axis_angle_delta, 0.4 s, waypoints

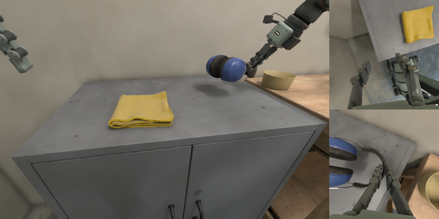R 671 -435 84, 42 32 -85, 30 -93 -20, 11. L 436 222 169, 20 -14 -97, -8 -99 12, 69. Camera 158 -14 220, 86 -13 -50, -16 -99 0

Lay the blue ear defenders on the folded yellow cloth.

right position: -3.8 15.6 0.4; rotation: 0.05 0.00 1.00 11.7; gripper: 0.1
left position: 0.0 0.0 0.0
